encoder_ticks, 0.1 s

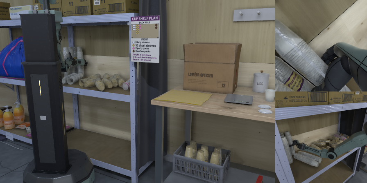R joints -11 40 59 -53 -35 134, 956 95 1003, 90 36 -27, 37 -93 -1, 82, tips 15 5 148, 27 105 150, 5 107 150, -16 104 145. Torso joints 603. Base. Camera -1814 -900 1326, 97 11 -23, 11 -99 -1
1918,2502,2719,1449,1653,3577,82,15,5,148,27,105,150,5,107,150,-16,104,145,603,0,0,2048

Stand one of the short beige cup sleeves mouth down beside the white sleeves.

1918,2498,2727,1453,1650,3572,81,15,7,148,27,106,150,5,107,150,-16,103,145,603,0,0,2048
